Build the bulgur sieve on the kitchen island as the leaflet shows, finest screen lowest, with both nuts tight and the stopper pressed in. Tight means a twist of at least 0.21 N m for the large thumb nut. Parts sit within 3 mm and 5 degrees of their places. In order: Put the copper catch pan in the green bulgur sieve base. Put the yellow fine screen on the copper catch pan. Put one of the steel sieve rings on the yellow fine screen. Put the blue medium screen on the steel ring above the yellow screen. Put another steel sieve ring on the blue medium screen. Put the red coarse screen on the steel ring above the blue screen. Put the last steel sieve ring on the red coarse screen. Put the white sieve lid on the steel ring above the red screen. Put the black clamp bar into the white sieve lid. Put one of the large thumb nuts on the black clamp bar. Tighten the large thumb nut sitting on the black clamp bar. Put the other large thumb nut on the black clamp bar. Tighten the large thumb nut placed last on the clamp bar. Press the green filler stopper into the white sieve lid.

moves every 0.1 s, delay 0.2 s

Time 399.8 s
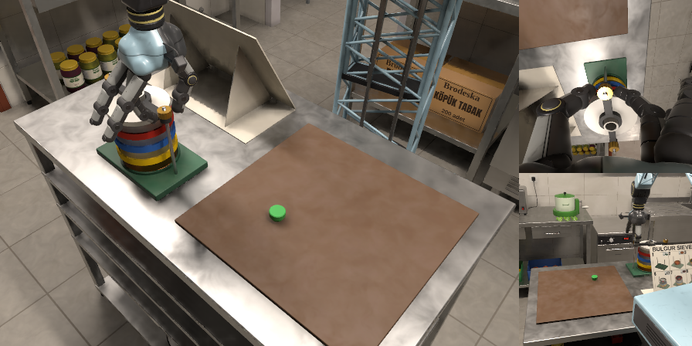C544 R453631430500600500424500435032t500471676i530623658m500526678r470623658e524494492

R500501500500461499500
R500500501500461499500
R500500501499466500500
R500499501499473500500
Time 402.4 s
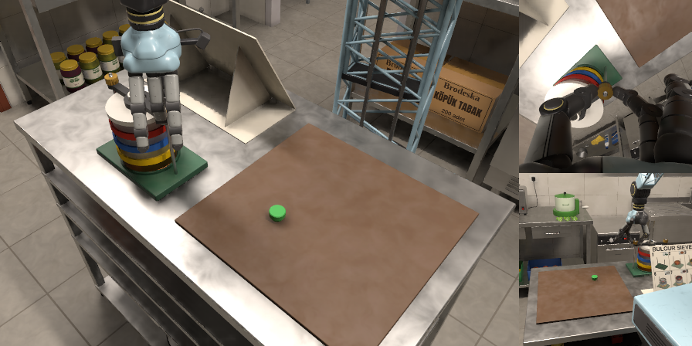C544 R453631430501600500508500400022t500476676i530604672m500521678r470605672e515494500

R501499500500536500500t500508498i500499500m500488496r500494503
R500499500500540500500t500510497m500486495
R500499500500542500500t500511496i500499500m500484494
R500499500500543500500t500512496i500497501m500482493
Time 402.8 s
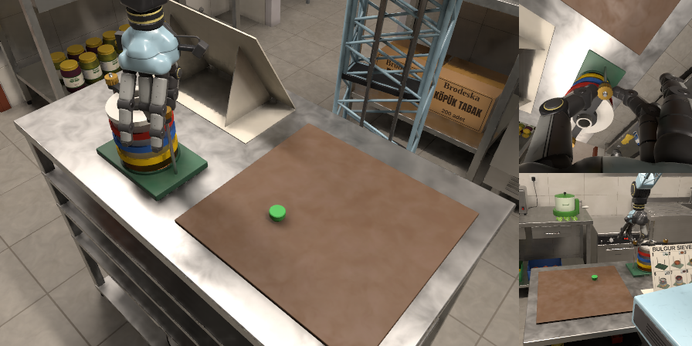C544 R453631430501600500467500406022t500476676i530599675m500521678r470597676e518494497

R501499500500542500500t500513495m500480492
R501499500501540500500i500497501
R501499500501538500500
R501499500500533500500
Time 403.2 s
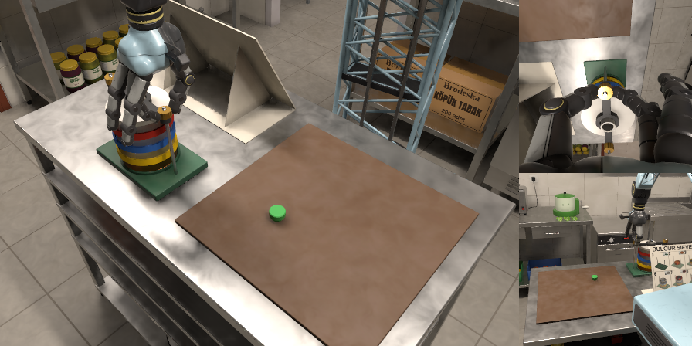C544 R453631430501600499420500440021t500476676i530596676m500521678r470595676e523494492

R501498500500528500500
R501498500500521500500
R500499500500515500500
R501498500500508500500
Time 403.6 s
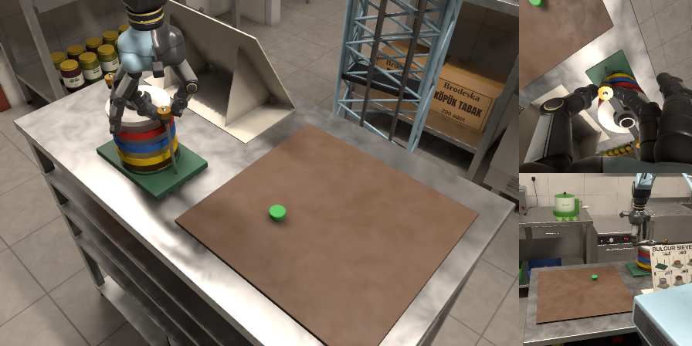C544 R453631430501600500402501480021t500476675i530595676m500521678r470595676e527495488

hold
Rt500509497i500499500m500486495r500499500
Rt500510497m500484494
R500499500500500500500t500511496m500482493
